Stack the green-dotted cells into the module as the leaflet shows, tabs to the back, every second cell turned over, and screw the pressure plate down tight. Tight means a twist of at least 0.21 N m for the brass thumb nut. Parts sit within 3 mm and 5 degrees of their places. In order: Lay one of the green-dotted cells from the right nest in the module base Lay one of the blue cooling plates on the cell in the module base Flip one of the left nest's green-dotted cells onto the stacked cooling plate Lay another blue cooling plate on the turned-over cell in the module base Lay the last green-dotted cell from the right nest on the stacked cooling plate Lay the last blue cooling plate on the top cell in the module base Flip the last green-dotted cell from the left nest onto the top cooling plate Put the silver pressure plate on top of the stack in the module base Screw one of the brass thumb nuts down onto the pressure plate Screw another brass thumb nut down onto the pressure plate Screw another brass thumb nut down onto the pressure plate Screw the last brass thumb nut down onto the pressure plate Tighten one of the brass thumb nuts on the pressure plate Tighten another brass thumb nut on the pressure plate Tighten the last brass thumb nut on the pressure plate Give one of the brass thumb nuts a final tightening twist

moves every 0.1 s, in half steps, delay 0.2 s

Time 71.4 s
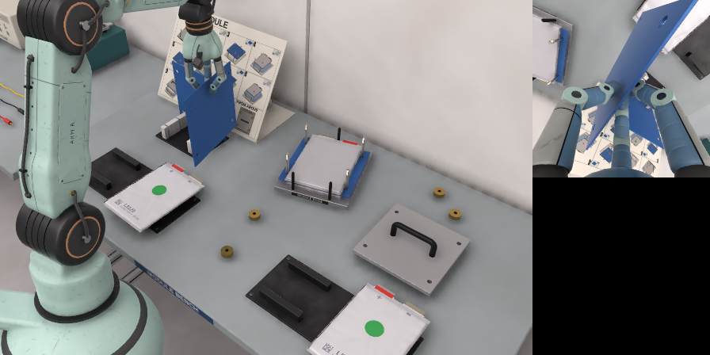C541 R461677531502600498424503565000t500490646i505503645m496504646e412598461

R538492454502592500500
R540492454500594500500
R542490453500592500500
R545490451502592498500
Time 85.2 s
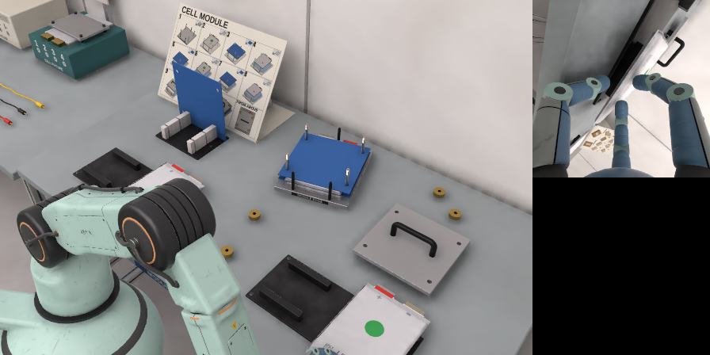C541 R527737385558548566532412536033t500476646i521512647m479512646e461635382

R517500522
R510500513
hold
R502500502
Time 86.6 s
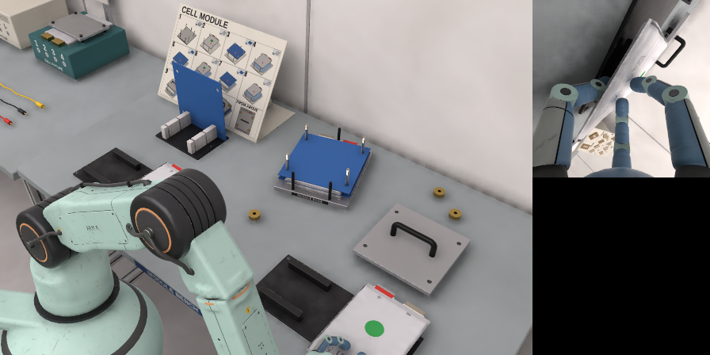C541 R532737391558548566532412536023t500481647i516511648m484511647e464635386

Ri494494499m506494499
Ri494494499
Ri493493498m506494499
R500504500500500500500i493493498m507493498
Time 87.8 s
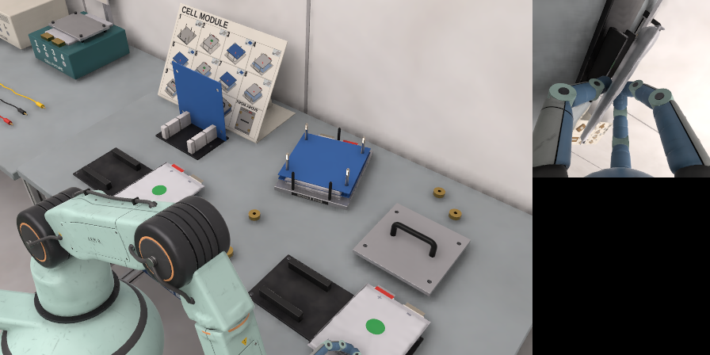C541 R532732391565518574512402514004t500480646i505502645m495502645e466646379

R503448506521500481500
R508434513516500485500
R514424524511500490500
R518422538507498493500
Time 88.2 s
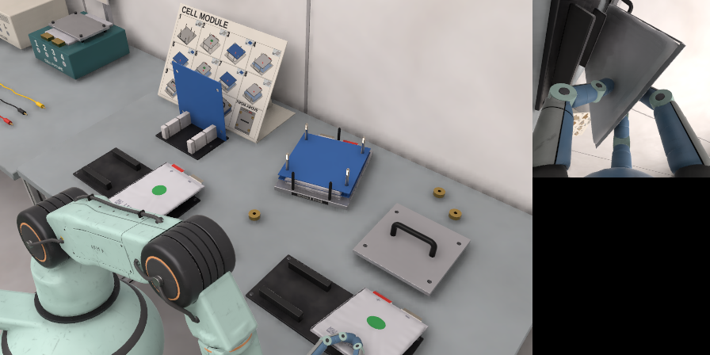C541 R532722392566496575497400497004t500482644i505504646m495504646e467646379

R520432556
R523444573504496497500
R524462589504492497500
R523476602504492497500
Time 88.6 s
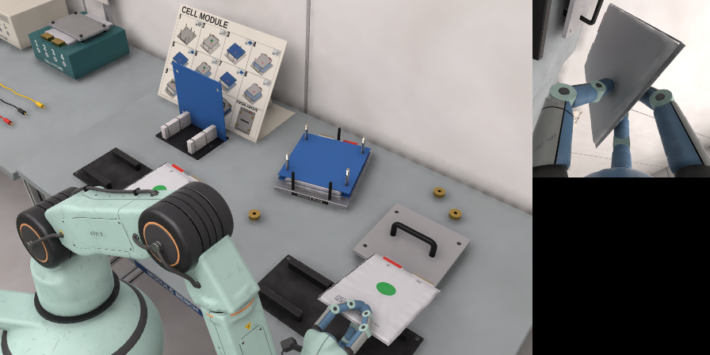C541 R537706402565492576495400494004t500482644i505504646m495504646e467635390

R521486610502492498500
R519490610502490498500
R515492611504490497500
R508496610504490497500
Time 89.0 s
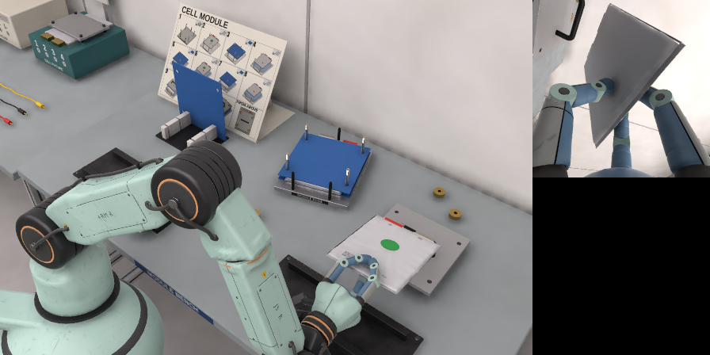C541 R542702425560492579495400494004t500482644i505504646m495504646e471631405

R501496611502490498500
R495496614502492498500
R489498613502492498500
R484496608502492498500
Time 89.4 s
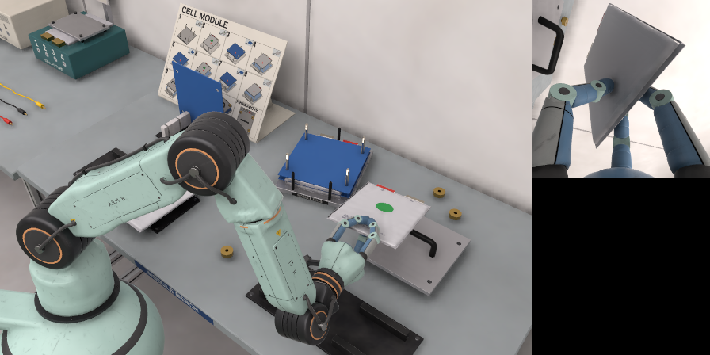C541 R543701450554492584495400493004t500482644i505504646m495504646e473630421

R478496607504490499500
R473496605504490499500
R468498608502492498500
R465498606502492498500
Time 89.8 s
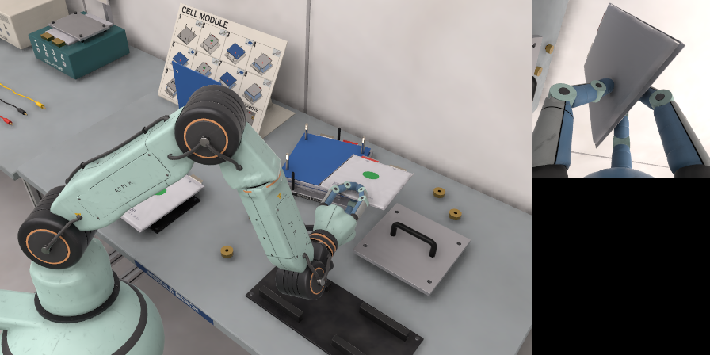C541 R539701474549492587496400493004t500482644i505504646m495504646e472628436

R463498603504492497500
R464500598504492499500
R468502594502494500500
R473502587502494498500
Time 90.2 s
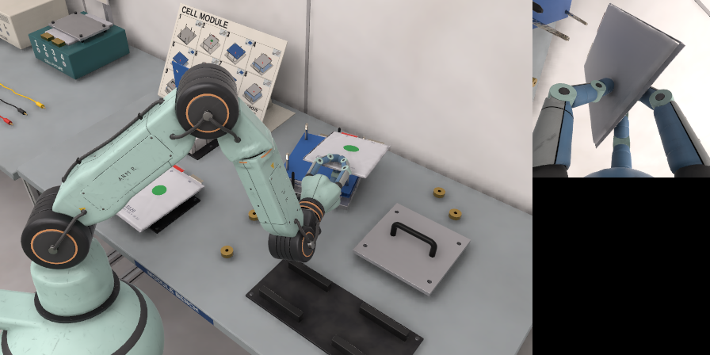C541 R532701498544492590496400493004t500482644i505504646m495504646e469627450

R476502572
R480502554
R487500534
R493498519
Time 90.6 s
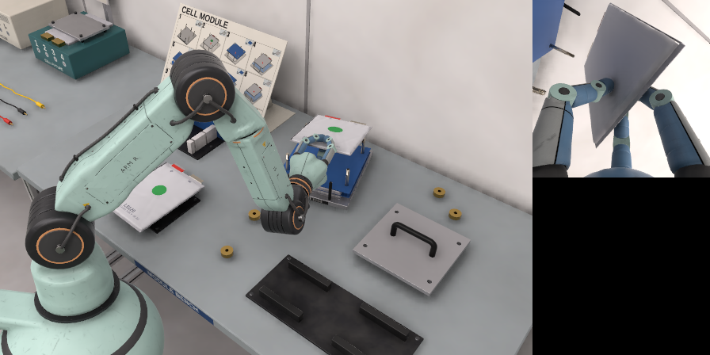C541 R526702516541492591497400493004t500482644i505504646m495504646e466628460

R497498509
hold
R500496498506498497500
hold
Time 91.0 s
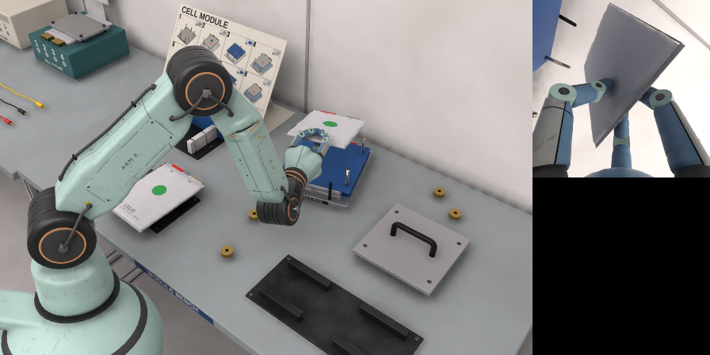C541 R525703520541492591497400493004t500482644i505504646m495504646e465628462

R500498500504500499500
hold
hold
R500504498502500500500
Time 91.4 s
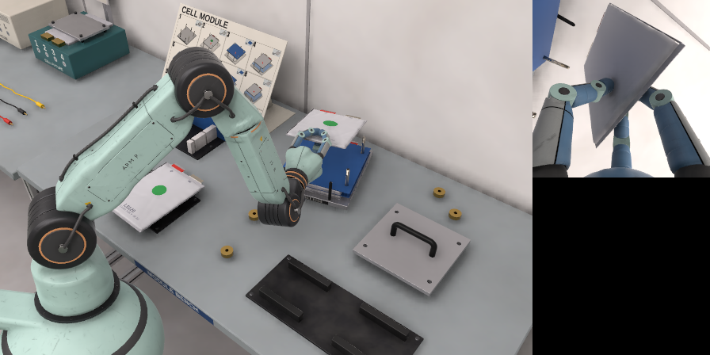C541 R525703520540491591496400492004t500482644i505504646m495504646e466628462

R500512498500502500500
R500518500498502500500
R498520500
R498522500
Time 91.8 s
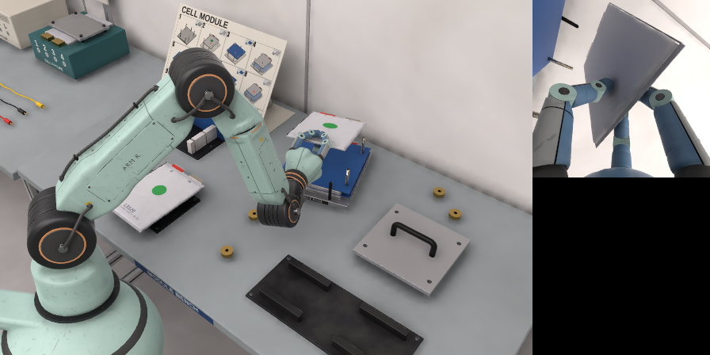C541 R525705519541493591497400494004t500482645i505504646m495504646e466629462

R500526500502500500500
R500532500
R500536498
R500536498500500500500
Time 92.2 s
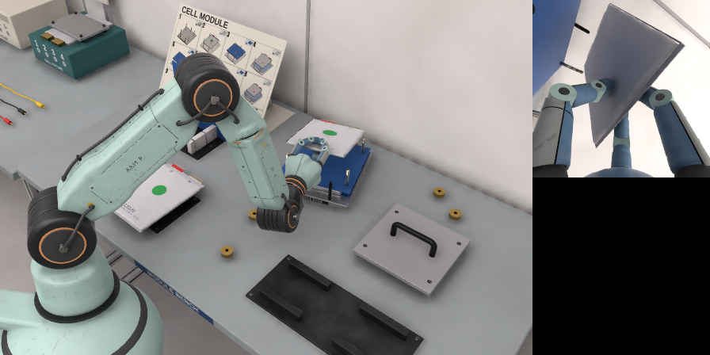C541 R525711520541495591498400495004t500482645i505504646m495504646e469634463

R500534500494500503500
R498528500486500504500
R498524500481500507500
R500520502475500512500
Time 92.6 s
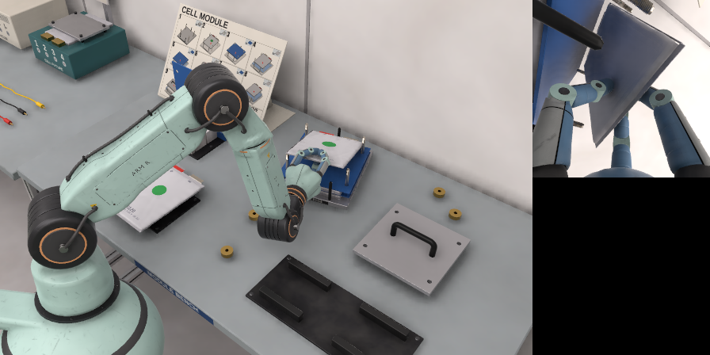C541 R525720520541500591500400500004t500482645i505503646m495503646e471637464

R503520504470500515500
R500518502470500513500
R500514502472500512500
R502508502477500509500
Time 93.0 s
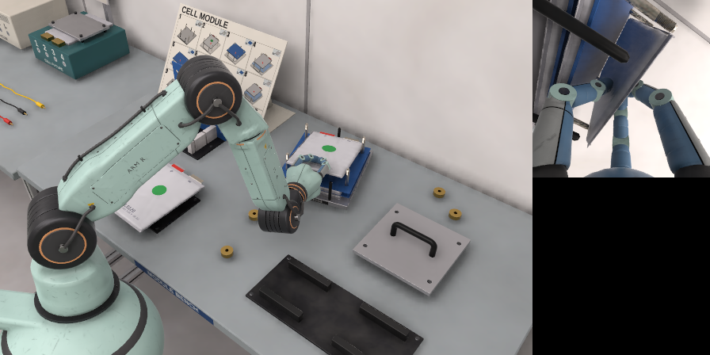C541 R525725520540521589509402519004t500480646i505501645m495501645e467631463

R500506500485500506500
R500504500
R500502500496502503500t500526486
hold
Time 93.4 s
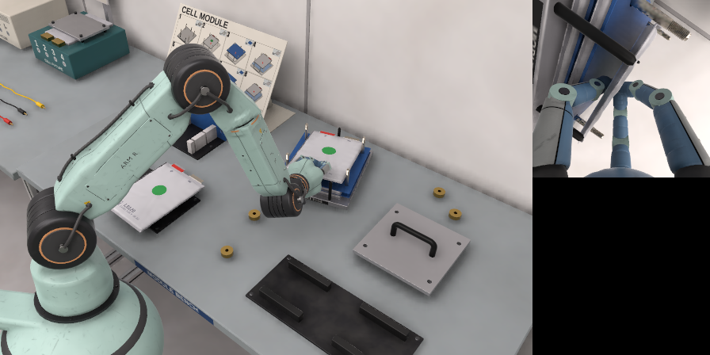C541 R525727520538535586514406532005t500479647i505501645m495501645e464627463

R500502500498500500500
hold
R500504500496500503500t500526486i474486478m526487478
Rt500521490i481491486m518491486
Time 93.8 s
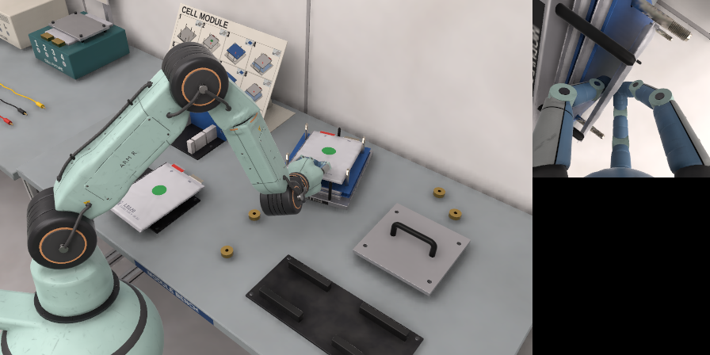C541 R525727520538536585515407533005t500478647i505501645m495501645e463627463

R500502500498500500500t500512495i497500496m503500496
Rt500505499i509506501m491506501
Rt500504499i510506502m490506502
hold
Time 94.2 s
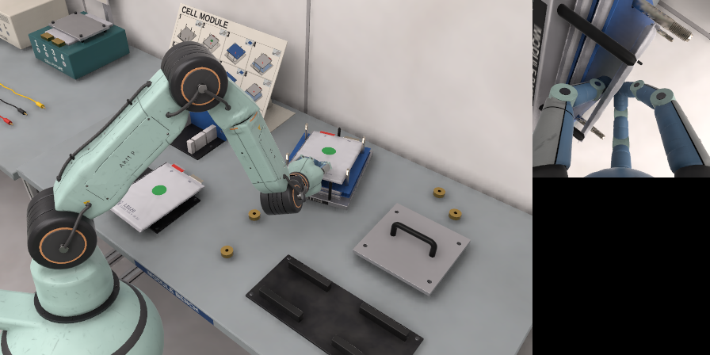C541 R525728520538537585515407534008t500480647i506504644m493504644e463626463

R500500500t500503499
R497500492t500504499
R491500483
R488498472t500505498
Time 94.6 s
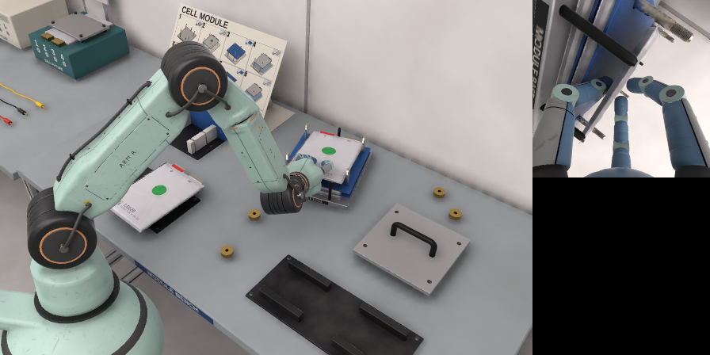C541 R525728520538538584515407535019t500480647i514508647m485508646e463626463

R484498464
R482498458t500507497
R481498456
R485498466
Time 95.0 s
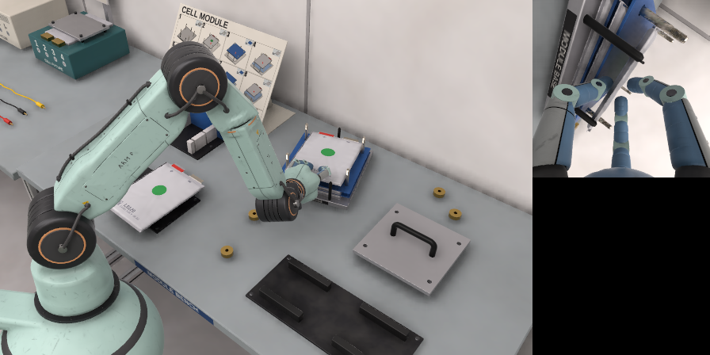C541 R522728512538538584515407534020t500481647i515508647m485508646e463625460

R488498475
R494500489t500498501
Rt500497501
Rt500497501
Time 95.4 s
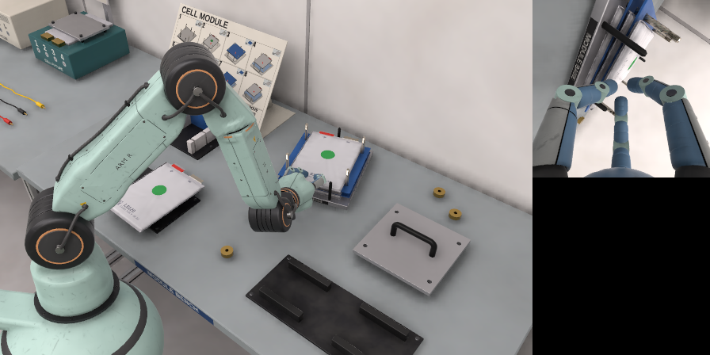C541 R519728507538537584515407534016t500486645i515508647m485508646e463623457

hold
R500502500
R503506504
R503512510
R506514513
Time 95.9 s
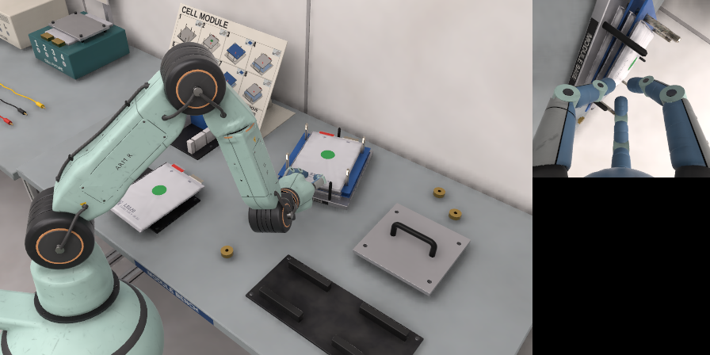C541 R519728507538537584515407534018t500483646i515508647m485508646e464624457

R506512515
R506506513
R506502511
R503500510
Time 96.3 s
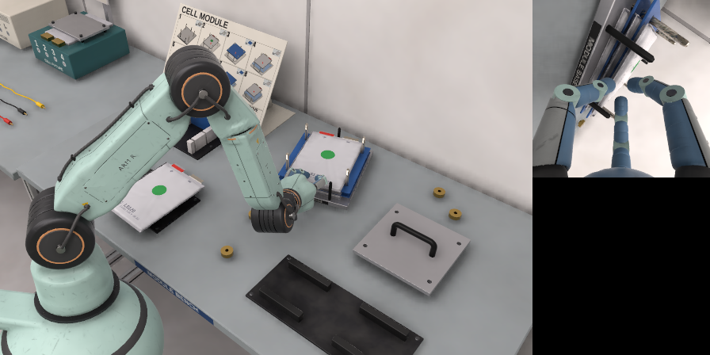C541 R521730509538537585515407534018t500483646i515508647m485508646e465626459

R501500508
Rt500499501
hold
hold
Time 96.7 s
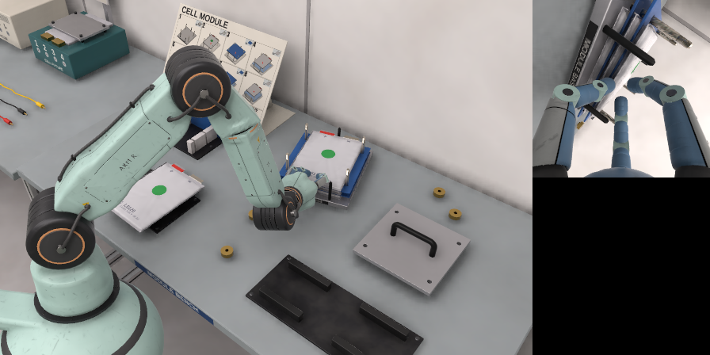C541 R521731511538538584515407534018t500483646i515508647m485508646e465626460

R497494490
R490486475
R484474464
R484462460
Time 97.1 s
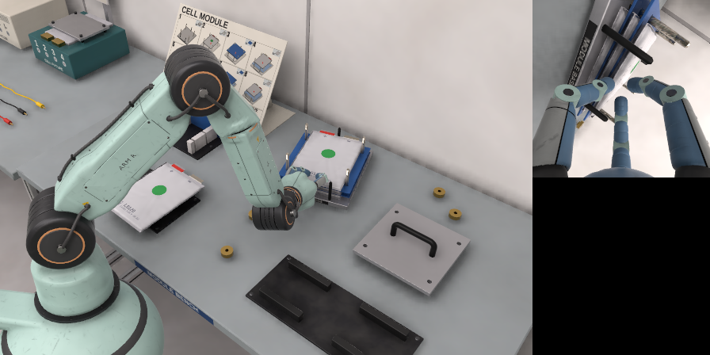C541 R520729509538538584515407534019t500482647i515508647m485508646e464625458

R484454462
R485452468
R491462477
R494476487
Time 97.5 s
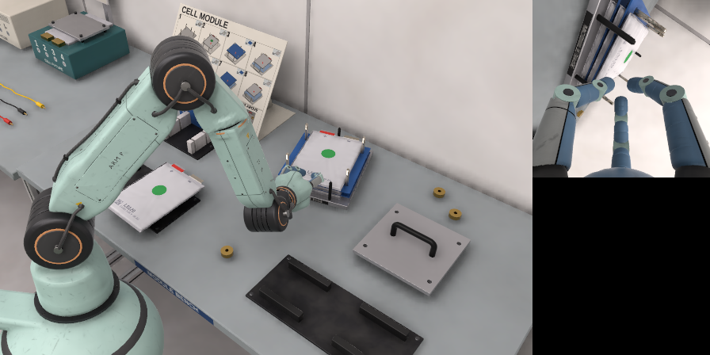C541 R517720501538538584515407534019t500482647i515508647m485508646e458617452

R497490494
hold
hold
R492482513485496484500t500498499i503502500m498502500
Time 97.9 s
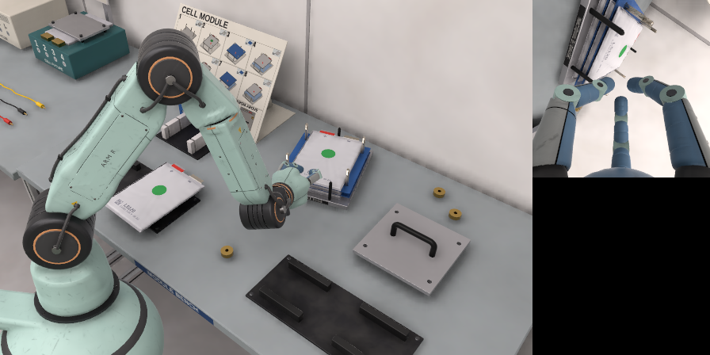C541 R516716499538538584515407534019t500482647i515508647m485508646e456614451

R480460529471494466500
R468442545459492454500
R464434554452488447500t500499500
R461428561445484442500
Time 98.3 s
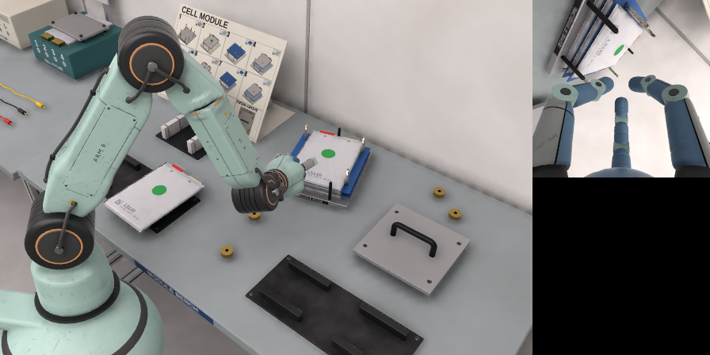C541 R513711503542543580498412548023t500480646i517510647m484510646e448609453

R457428563443480442500
R452432568443474446500
R450436570444468450500
R448446571441462454500
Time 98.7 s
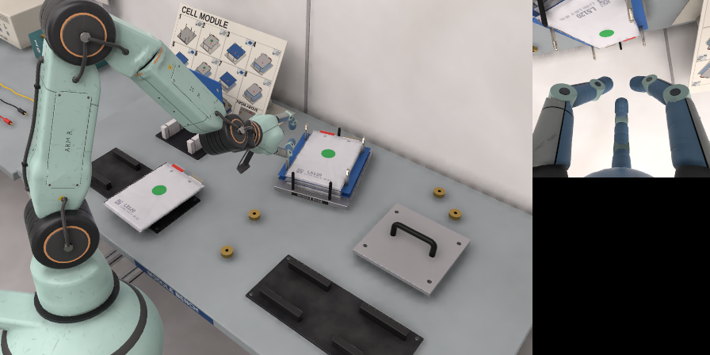C541 R503694518554553565453455576024t500480646i518510647m483510646e416596453

R446456569439458459500
R445470567442454462500
R442478571440452465500
R440488574439452469500
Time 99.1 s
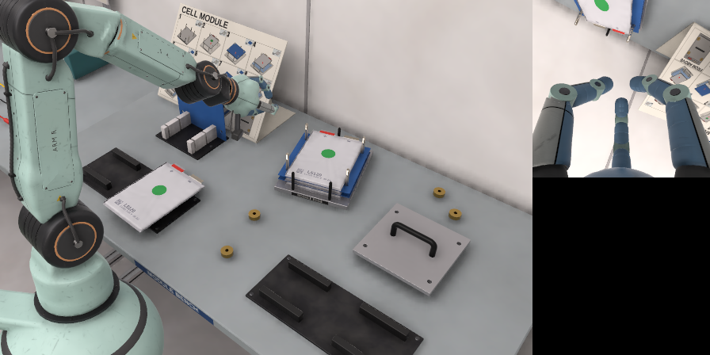C541 R493685531555562557427502568024t500480646i518510647m483510646e407594450

R436498574439450473500
R431504577440450481500
R426504584440450489500
R424508588441450499500
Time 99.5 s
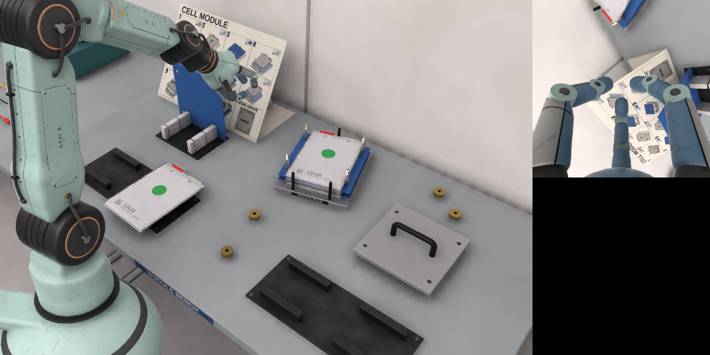C541 R477683549550575543414546520024t500480646i518510647m483510646e407595456

R425512590444450506500
R423512590448446516500
R424510586453444523500
R431510579463444526500
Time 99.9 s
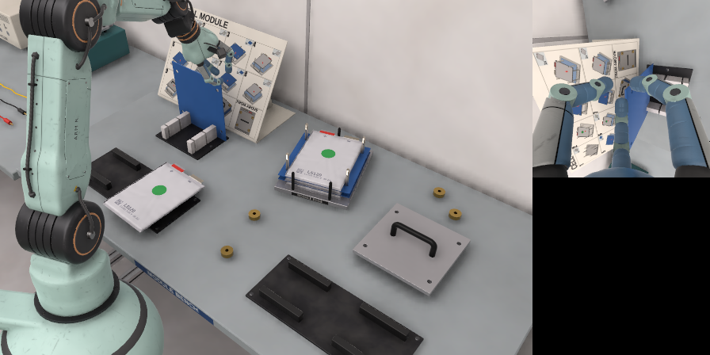C541 R462685566537589525414543473024t500480646i518510647m483510646e410601469

R440510572472446527500
R457508553481458521500
R474506532490474514500
R492502513497488507500
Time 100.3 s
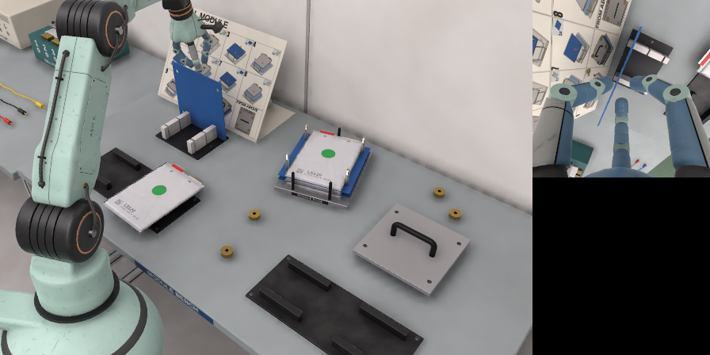C541 R445687584510599509431513429024t500480646i518510647m483510646e415619495

hold
R502502500
hold
hold
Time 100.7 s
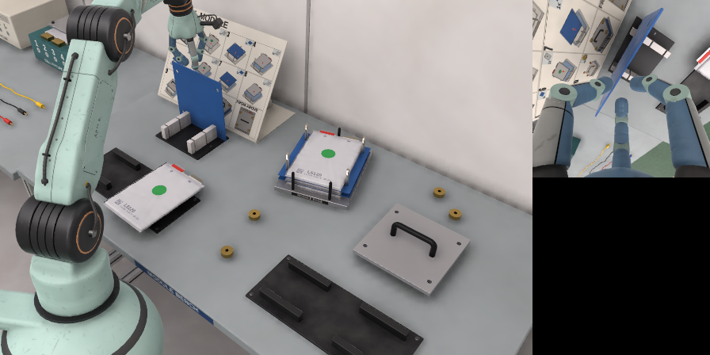C541 R444687585507599508434510425024t500480646i518510647m483510646e416622497

hold
R500514500
R500530500
R500542498
R500546498
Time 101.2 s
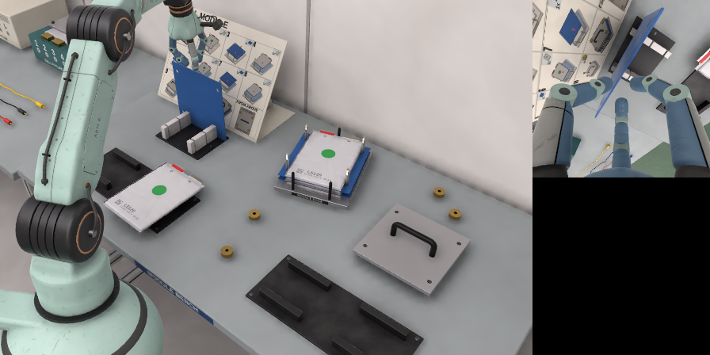C541 R444690585507599508434510425024t500480646i518510647m483510646e416622497

R500546498
R500540500
R500528500
R500518500
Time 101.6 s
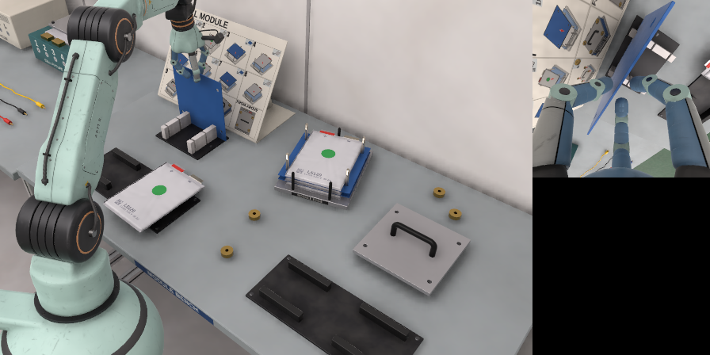C541 R444700585507599508434510425024t500480646i518510647m483510646e416623498

hold
hold
hold
Rt500504500i496497500m504497500
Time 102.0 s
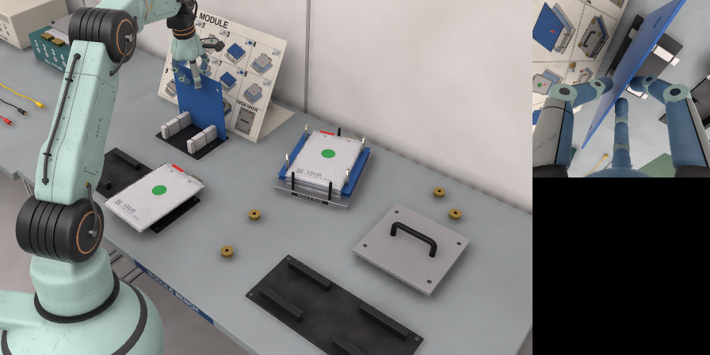C541 R444703585507599508434510425024t500480646i518510647m483510646e416623498

hold
Rt500504500i495497500
Rt500504500i495497500m504497500
Rt500504500i495497500m504498500
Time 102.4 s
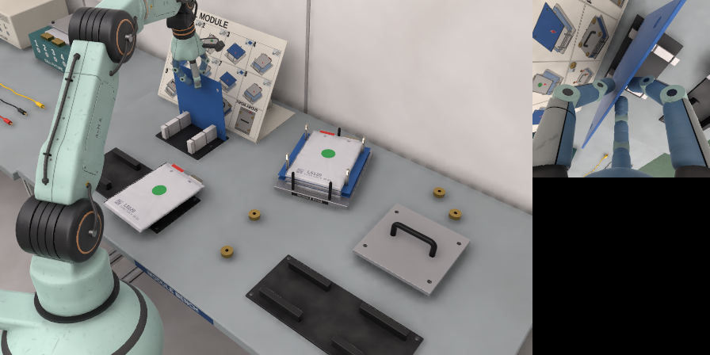C541 R444703585507599508434510425016t500484646i514508647m486508647e416623498

Rt500504500i495497500m504498500
Rt500504500i495497500m505498500
Rt500499500i495497500m504497500
Rt500499500i499500499m505497500
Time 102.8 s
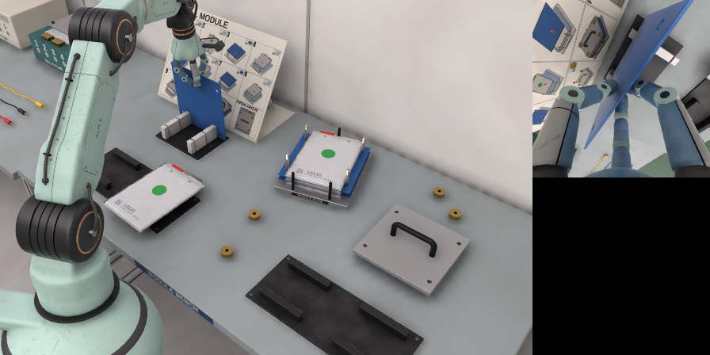C541 R444703585507599508434510425006t500488647i509505647m491506647e416623498

Rt500501500i498499499
Rt500511495i488493492m511493492
Rt500520490i477487483m521488483
Rt500525484i470483474m528484474
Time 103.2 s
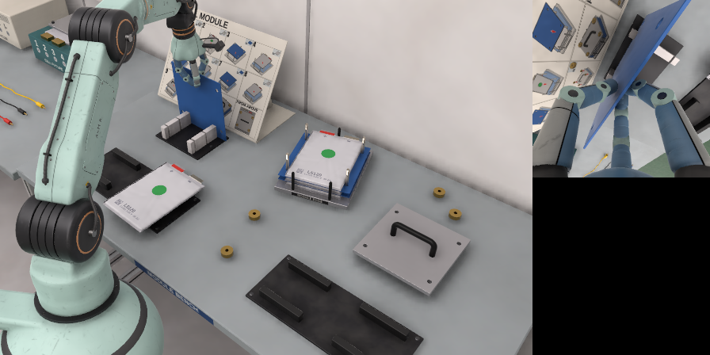C541 R444703585507599508434510425002t500488647i507504647m494504647e416623498

Rt500523485i472484475m527484476
Rt500523485
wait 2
R500500500500500500500
R500496500
R500484500
R500466500
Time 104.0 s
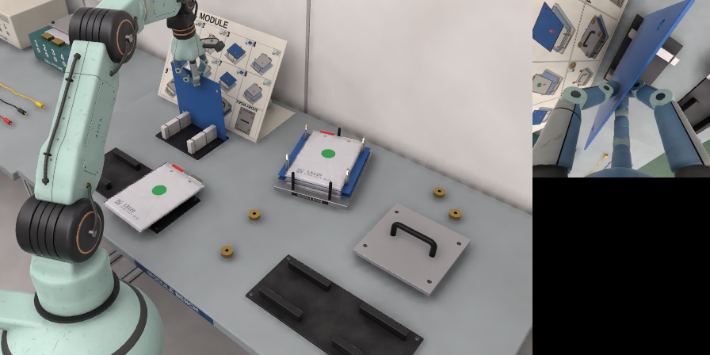C541 R444703585507600507434510425000t500490646i505503646m495504646e416624498

R501444496500502500500
R507428491500508500500
R521426479500522502500
R537436464500540502500
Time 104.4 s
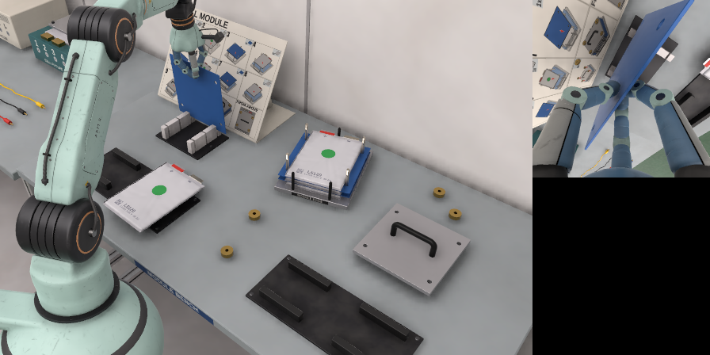C541 R444692584507600507432510427000t500490646i505503646m495504646e416621496

R551454446501560504500t500522486
R558468431501578506500
R555478425501586506500i472484476
R549482424499590506500
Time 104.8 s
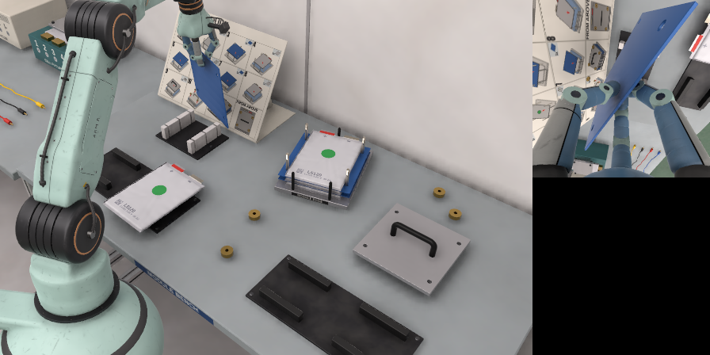C541 R453682575506600506411508455000t500490646i505503646m495503646e418617491

R539486425499592506500
R535490426499594504500
R532490428499592504500
R530488431499592504500
